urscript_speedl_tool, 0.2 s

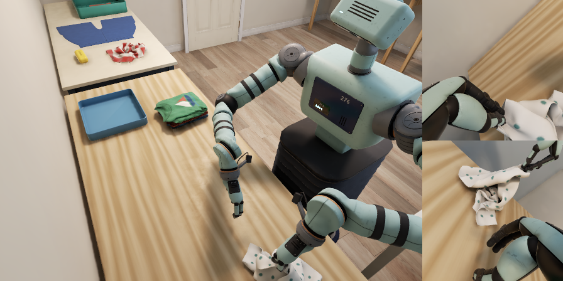R 90 773 481, 0 100 0, 20 0 -98, 36, tips 12 15 104, 17 64 105, 4 64 105. L 190 686 271, 8 100 6, 79 -10 60, 0, tips 14 -35 105, 19 -44 106, 3 -37 103. Base. Camera 851, 1 69 72, 100 -1 0

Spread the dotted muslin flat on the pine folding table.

speedl(in_tool([0.000, 0.000, 0.000, 0.00, 0.00, 0.00]), a=5) # right
rq_move(140) # right
set_thumb([0.000, 0.000, 0.000]) # right
set_index([0.000, 0.000, 0.000]) # right
set_middle([0.000, 0.000, 0.000]) # right
speedl(in_tool([-0.004, 0.006, -0.010, 0.02, -0.01, 0.05]), a=5) # left
rq_move(254) # left
set_thumb([0.000, 0.000, 0.000]) # left
set_index([0.000, 0.000, 0.000]) # left
set_middle([0.000, 0.000, 0.000]) # left
set_base([0.000, 0.000, 0.00])
